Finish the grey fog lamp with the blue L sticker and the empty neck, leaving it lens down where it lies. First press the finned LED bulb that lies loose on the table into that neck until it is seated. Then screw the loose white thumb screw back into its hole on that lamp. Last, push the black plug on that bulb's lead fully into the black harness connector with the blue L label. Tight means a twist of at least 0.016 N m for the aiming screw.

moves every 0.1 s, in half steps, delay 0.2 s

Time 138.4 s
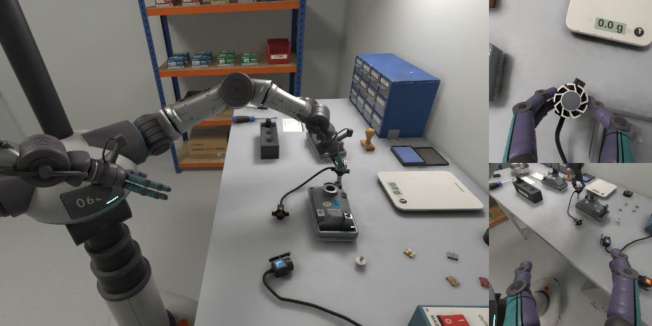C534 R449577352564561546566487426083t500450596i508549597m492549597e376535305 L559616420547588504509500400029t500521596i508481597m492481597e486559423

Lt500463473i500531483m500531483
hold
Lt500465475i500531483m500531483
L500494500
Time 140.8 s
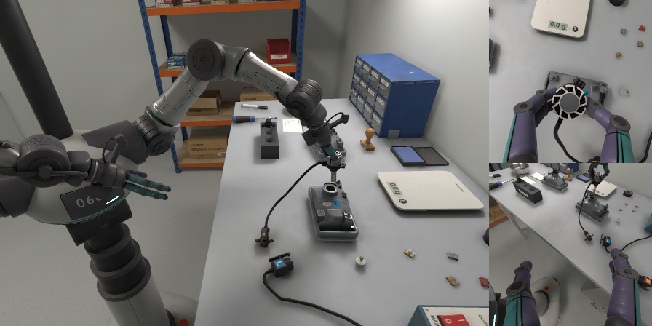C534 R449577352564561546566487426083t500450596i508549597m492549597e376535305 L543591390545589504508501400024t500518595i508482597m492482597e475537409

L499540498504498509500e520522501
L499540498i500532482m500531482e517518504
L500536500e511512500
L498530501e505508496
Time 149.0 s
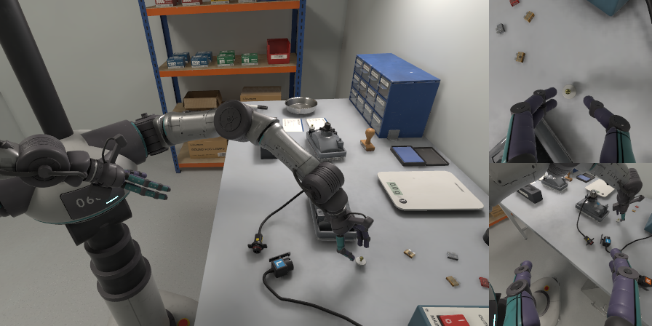C534 R449577352564561546566487426083t500450596i508549597m492549597e375534305 L548621348545586477426521436029t500520596i508480597m492480597e488565391

L507518497501500502500t500496500i500505500m500505500
L506514498i500505500m500504500
L506510498t500496498i500502499m500503499
L506508498t500491497i500505498m500506498
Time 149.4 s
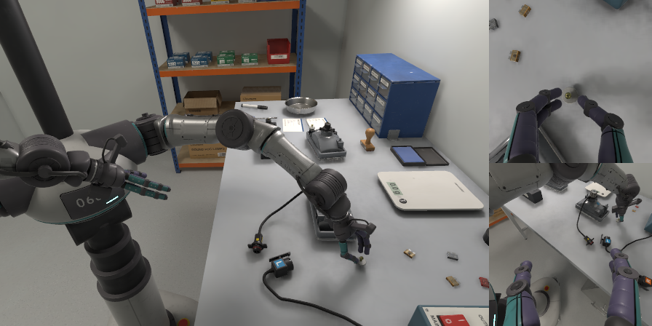C534 R449577352564561546566487426083t500450596i508549597m492549597e375534305 L550625348544587477426521436016t500513596i508486597m492486597e489570389

L503508497t500499500i500501500m500501500
L502506499t500502501
Lt500505502
Lt500505502
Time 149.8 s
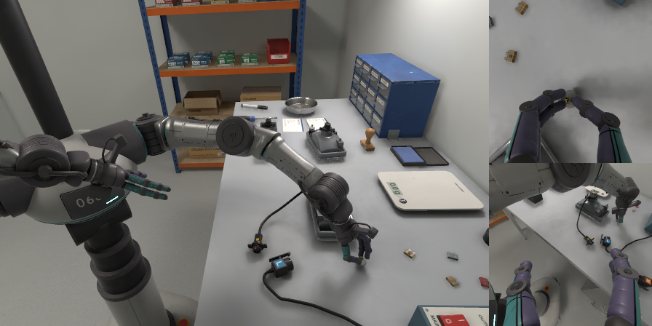C534 R449577352564561546566487426083t500450596i508549597m492549597e375534305 L551627347544587477426521436006t500507594i508489595m492490596e488573388

Lt500503501i500501500m500500501
Lt500501500i500504500m500499500
L500500500t500499500
Li500504500
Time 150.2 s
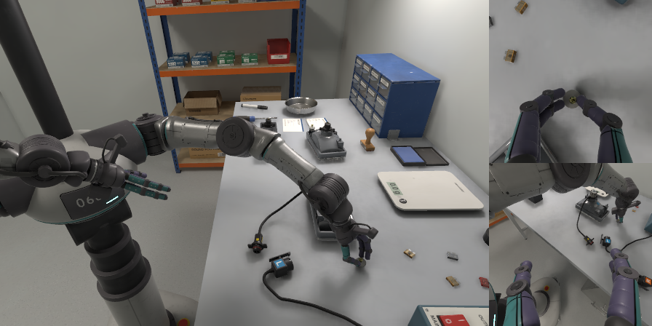C534 R449577352564561546566487426083t500450596i508549597m492549597e375534305 L551627347544587477426521436012t500512596i508489596m492489597e489574388

L498500501i500504500
L496502501i500504500
L494502502i500504500
L495502504i500505500
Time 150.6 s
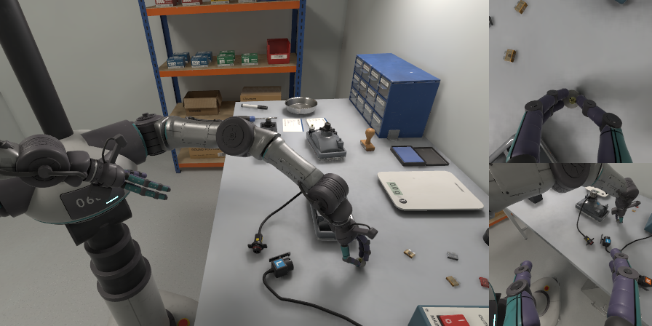C534 R449577352564561546566487426083t500450596i508549597m492549597e375534305 L551627347544587477426521436010t500512596i508493596m492488596e489573388

L497502503t500496498i500501499m500502499
Lt500491497i500504498m500506499
Lm500506498
Li500504498
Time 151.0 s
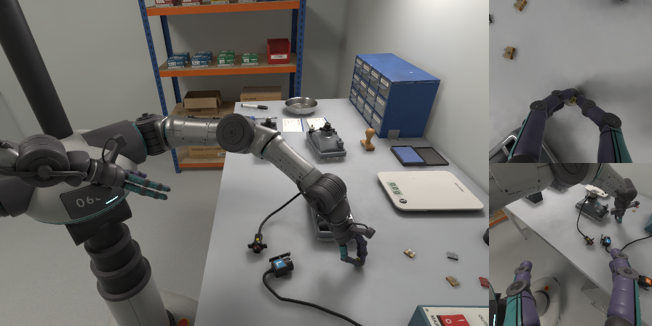C534 R449577352564561546566487426083t500450596i508549597m492549597e375534305 L550627348544587477426521436006t500511596i508497596m492489596e489572389

Lt500496498i500502499m500504499
Lt500495498m500503499
Li500501500
hold
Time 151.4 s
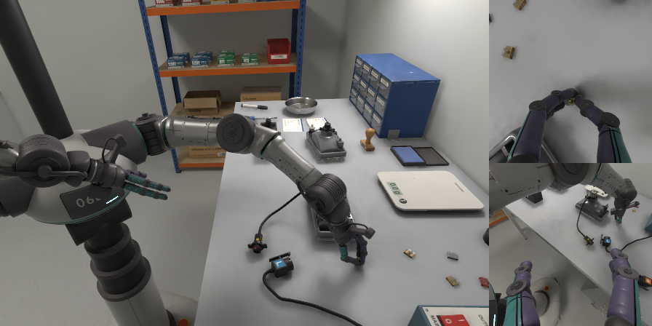C534 R449577352564561546566487426083t500450596i508549597m492549597e375534305 L550628348544587477426521436005t500509596i508497595m492489596e489572389

hold
L498498501
hold
L498498501
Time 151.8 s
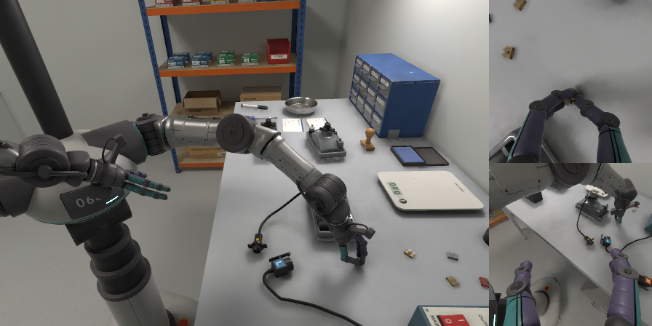C534 R449577352564561546566487426083t500450596i508549597m492549597e375534305 L550627348544587477426521436005t500509596i508497596m492489596e489572389

L498498501
hold
hold
hold
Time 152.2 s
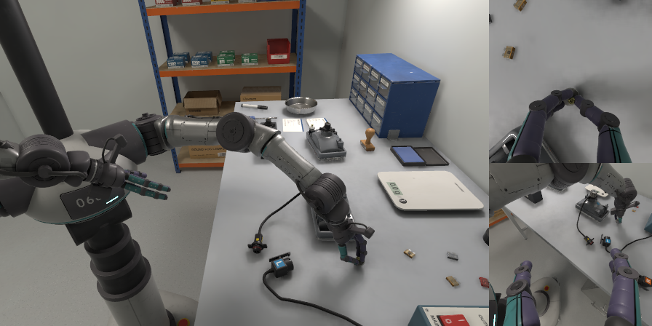C534 R449577352564561546566487426083t500450596i508549597m492549597e375534305 L550627348544587477426521436005t500509596i508497596m492489596e489571389

Li500502499m500505499
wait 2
L498496501
L498492501
L500486500
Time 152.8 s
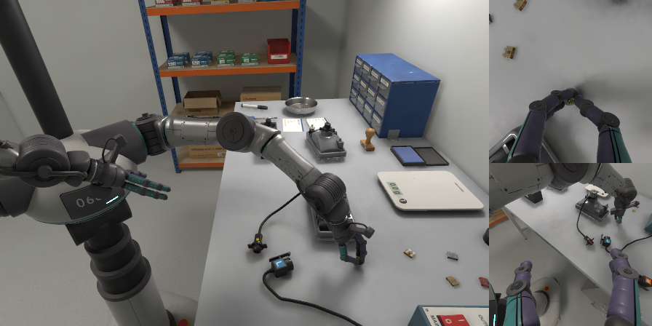C534 R449577352564561546566487426083t500450596i508549597m492549597e375534305 L550627348544587477426521436004t500509596i508497596m492489597e489571389

L501478502
L497464503
L492454507e493458511
L490444512
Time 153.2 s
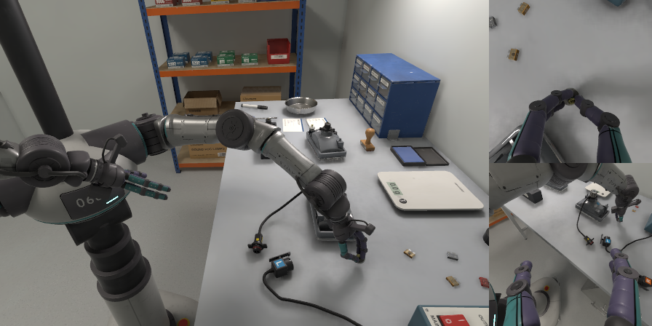C534 R449577352564561546566487426083t500450596i508549597m492549597e375534305 L550624348544587477426521436004t500509596i508497596m492489597e489569390

L487440516
L479444523501498504500
L470454533503496507500
L459474545505496513500
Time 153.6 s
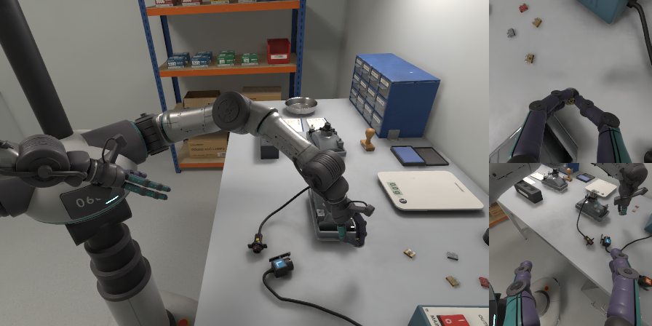C534 R449577352564561546566487426083t500450596i508549597m492549597e375534305 L548613350544587477426521436004t500509596i508497596m492489597e487560393

L453494552505494518500
L455502551507490525500
L461502545511488530500e495490521
L465502539513490534500e497496510
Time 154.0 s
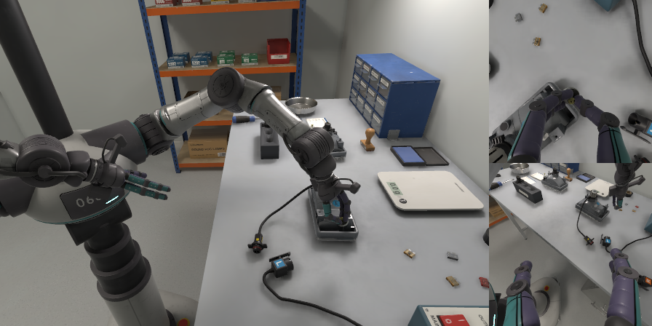C534 R449577352564561546566487426083t500450596i508549597m492549597e375534305 L540607359537591481427516434004t500509596i508497596m492490597e485551403

L469502535510490533500
L476500528508490527500
L484500519507494519500i500503499
L490500508504498509500
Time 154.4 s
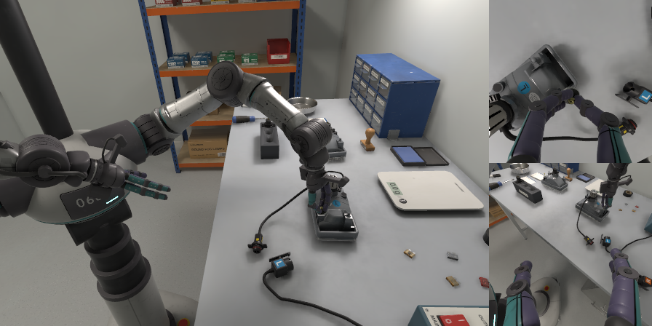C534 R449577352564561546566487426083t500450596i508549597m492549597e375534305 L532608368517598491430505429003t500508596i508497596m492490596e484549406

hold
hold
Lt500495498
L501500502501500502500
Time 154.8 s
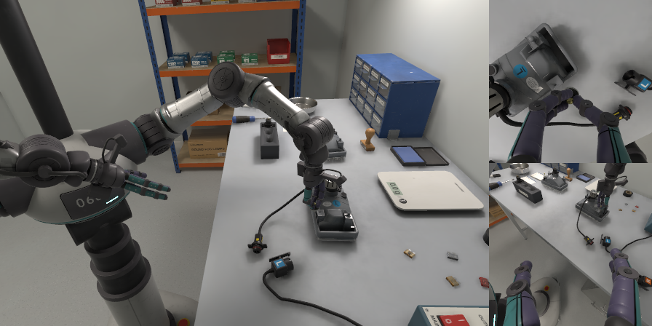C534 R449577352564561546566487426083t500450596i508549597m492549597e375534305 L530608371509599494432501427001t500508595i508497596m492493596e484550407

L507500506504500505500i500504499m500501500
L514502510505500509500
L519504512508500514500t500495498
L523506515509500518500i500505498m500501499
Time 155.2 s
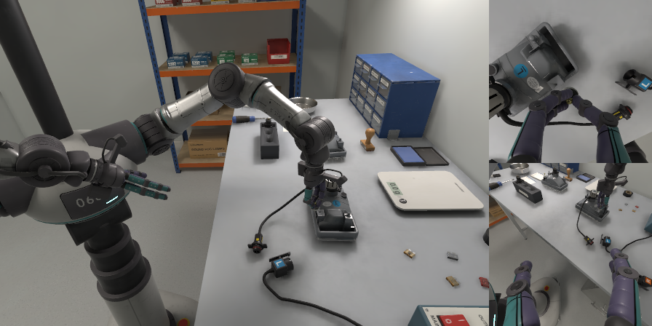C534 R449577352564561546566487426083t500450596i508549597m492549597e375534305 L530608371507600495431501427000t500507595i508497596m492494595e485551406

L517510511508500514500
L507512506505500507500t500495498m500501500
L501510504m500501500
L501506502
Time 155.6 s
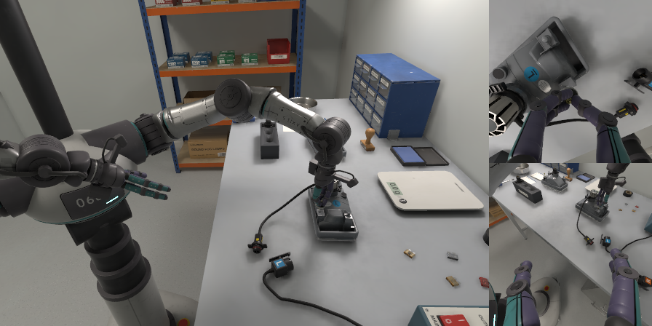C534 R449577352564561546566487426083t500450596i508549597m492549597e375534305 L534610374496600501432498427000t500506595i508497596m492495595e488558401

Lt500495498i500506498
hold
Lm500502499
hold
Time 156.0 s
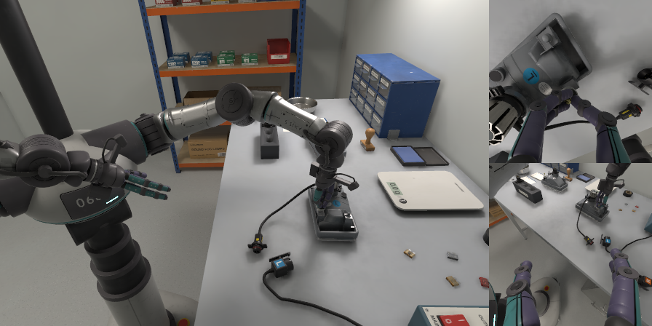C534 R449577352564561546566487426083t500450596i508549597m492549597e375534305 L534611374495600502432498427000t500505595i508497596m492495595e488559400

hold
L500502500
hold
L500504500
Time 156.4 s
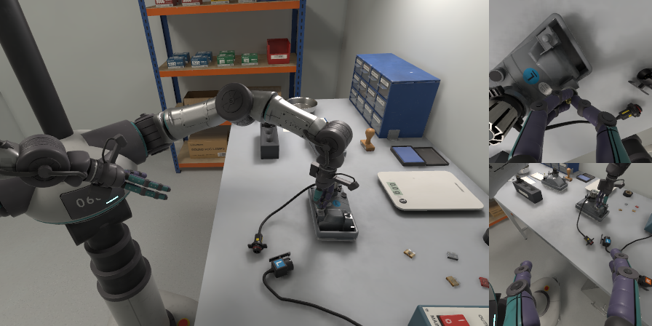C534 R449577352564561546566487426083t500450596i508549597m492549597e375534305 L534611374495600502432498427000t500505595i508497597m492495595e488559400

L498504501
L498504501
L500504500
L500504500
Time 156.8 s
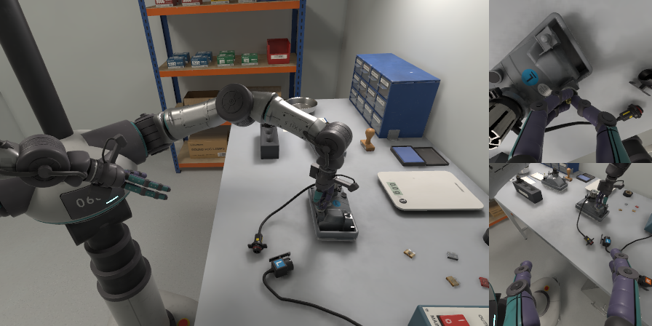C534 R449577352564561546566487426083t500450596i508549597m492549597e375534305 L534612374495600502432498427000t500505595i508498597m492495595e488560400

L501504502
L501504502
L500500500
hold
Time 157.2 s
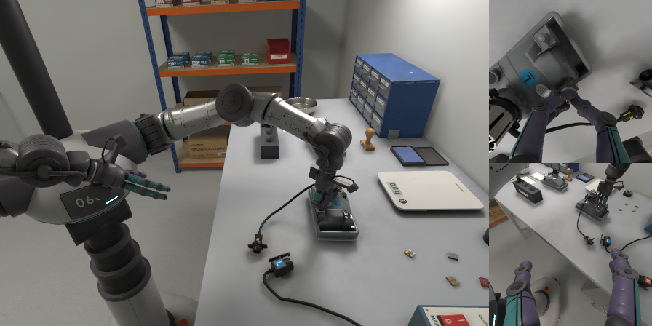C534 R449577352564561546566487426083t500450596i508549597m492549597e375534305 L534613374496600501432498427000t500506595i508499596m492495595e488560400

hold
hold
hold
hold
L503500501504500505500
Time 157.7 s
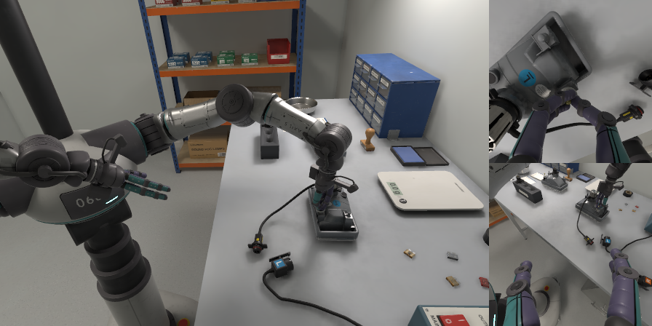C534 R449577352564561546566487426083t500450596i508549597m492549597e375534305 L534613374495600502432498427000t500505595i508500595m492495595e488560400

L503500501507500508500t500496498i500501499m500500501
L501500502501500497500i500502499m500501500
L499500503492506486500m500501500e498476539
L497500503491540488500t500495498
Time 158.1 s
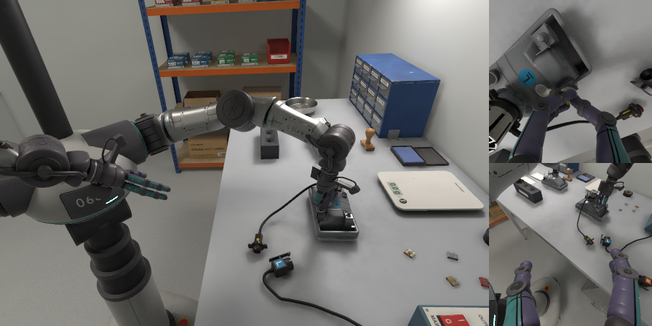C534 R449577352564561546566487426083t500450596i508549597m492549597e375534305 L534613374493600504432498427000t500505595i508501595m492495596e489562398

L499500503494574496500m500502499
L499500503497592499500t500494498i500503499
L499500503500594500500t500496498i500502499
L501500502500594500500t500495498i500503499
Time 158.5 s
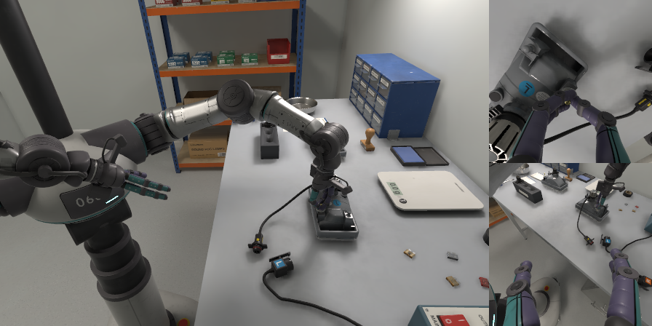C534 R449577352564561546566487426083t500450596i508549597m492549597e376534305 L534613375499600500410500456000t500505595i508500595m492495595e489559404

L503500501500588500500
L503500501500558500500
Lt500494497m500502499
Li500503498
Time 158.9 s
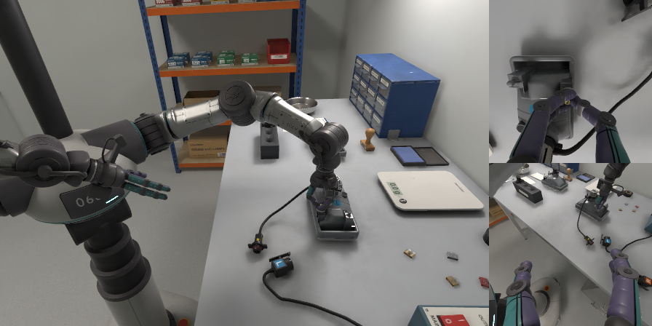C534 R449577352564561546566487426083t500450596i508549597m492549597e376534305 L534613375500600500402500519000t500505595i508501596m492495595e489561406

Lt500495498i500503499
Lt500497499i500501499m500501500
Lt500501500i500496501m500497501
L500498500t500509501i500487501m500490501
Lt500515501i500482501m500486501
Lt500514501i500481501m500487501
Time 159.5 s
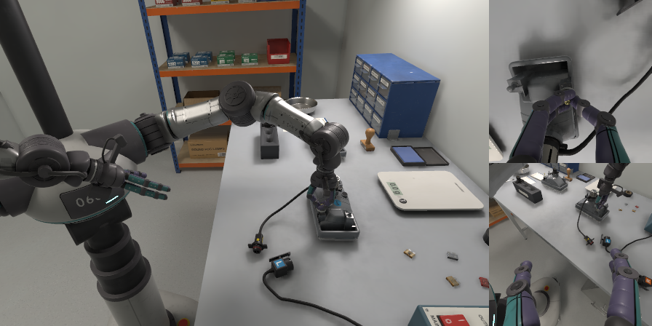C534 R449577352564561546566487426083t500450596i508549597m492549597e376534305 L534613375500600500403500523000t500505595i508499596m492494596e489561406

L500500500i500485500
Li500493500
Li500498500m500499500
Li500501500
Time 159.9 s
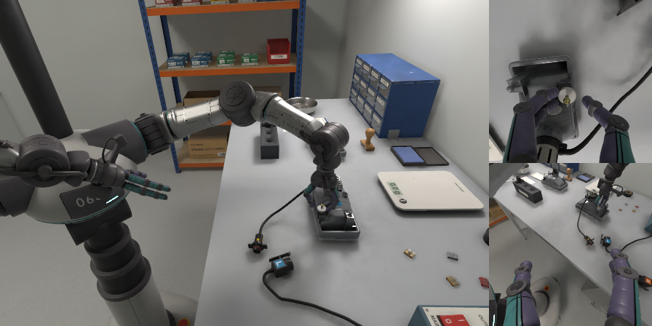C534 R449577352564561546566487426083t500450596i508549597m492549597e376534305 L534613375500600500403500523027t500519596i508481597m492481597e489561406

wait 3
L502502499
L504506499
L501508497
L499506498500494500500
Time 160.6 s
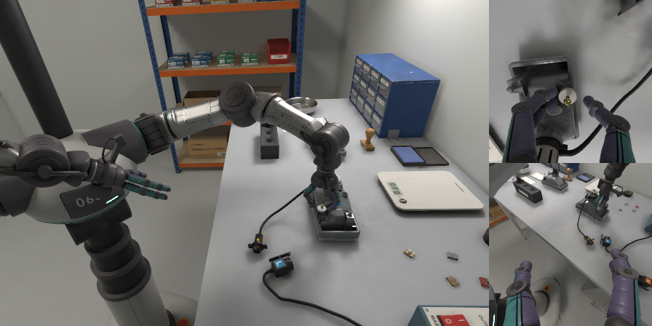C534 R449577352564561546566487426083t500450596i508549597m492549597e376534305 L535613375500600500403500523028t500520596i508480597m492481597e489561406

L500504500500456500500
L500502500500416500500
L500500500500394500500e496490489
L500498500500390500500
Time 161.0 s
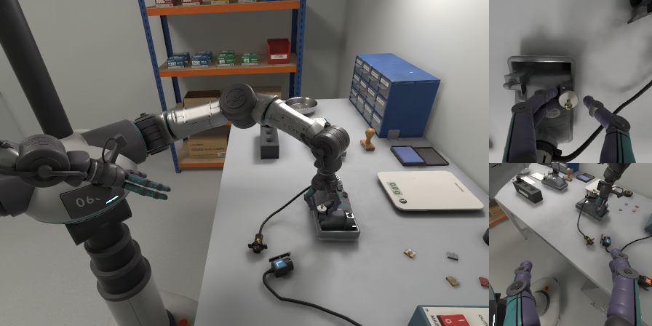C534 R449577352564561546566487426083t500450596i508549597m492549597e376534305 L535615375500600500401500510028t500520596i508480597m492481597e490562405

L500498500502390499500
L500500500502390499500
L502500499500390500500
L502498499500390500500
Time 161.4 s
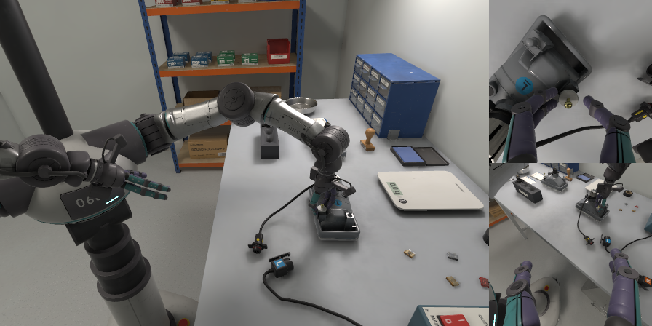C534 R449577352564561546566487426083t500450596i508549597m492549597e375535305 L535615374499600500422500437028t500520596i508480597m492481597e489560403

L500498500502390499500
L500500500502390499500
L500500500500390500500e501502502
L500500500500390500500
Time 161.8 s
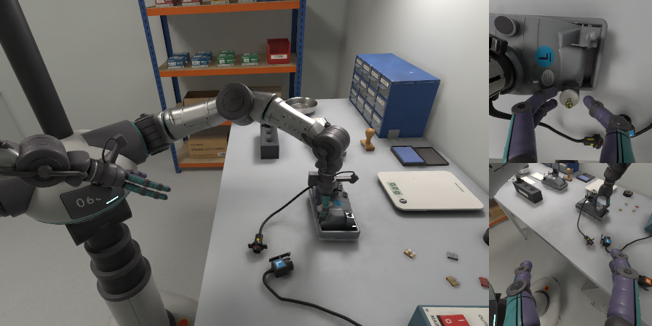C534 R449577352564561546566487426083t500450596i508549597m492549597e375535305 L535615374499600500492500400028t500520596i508480597m492481597e488560401

L501500502502390499500
L500498500502390499500e501502502
L500498500500390500500
L501500502500390500500
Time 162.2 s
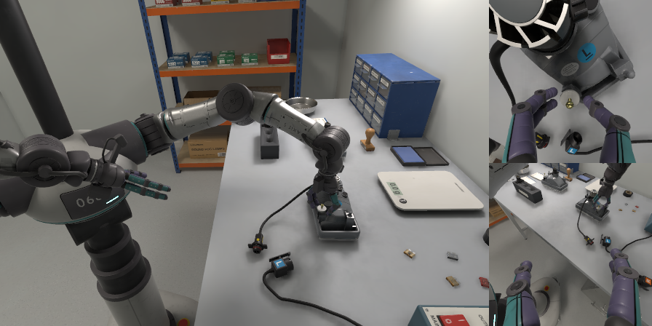C534 R449577352564561546566487426083t500450596i508549597m492549597e375535305 L535615374499600500566501425028t500520596i508480597m492481597e488559401

L500500500502390499500e498500501
L498498501502390499500
L499498503500390500500e500500506
L499498503500390500500
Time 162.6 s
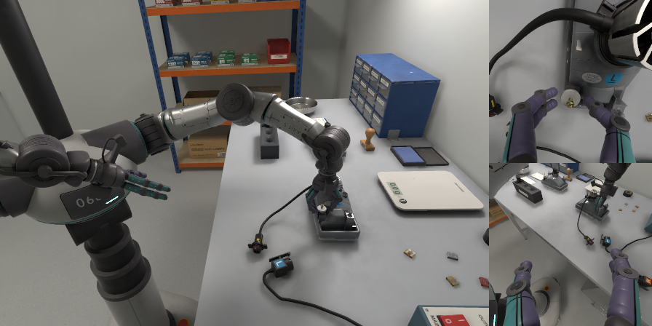C534 R449577352564561546566487426083t500450596i508549597m492549597e375535305 L535615374499600500600501506028t500520596i508480597m492481597e489560401

L498500501500388500500
L500500500502388499500e499500498
L500500500502390499500
L499500503500390500500e501500504
